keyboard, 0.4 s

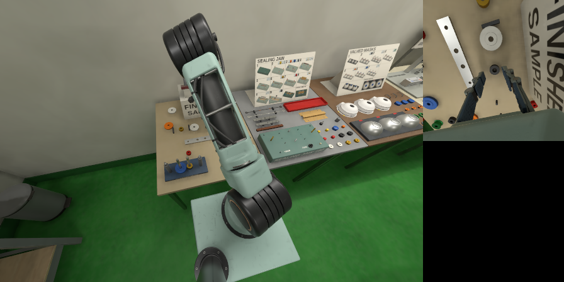R -25 652 577, 0 100 -2, -23 2 97, 48. Base. Camera 704, 0 83 56, 100 0 0

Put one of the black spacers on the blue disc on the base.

> f23 w1
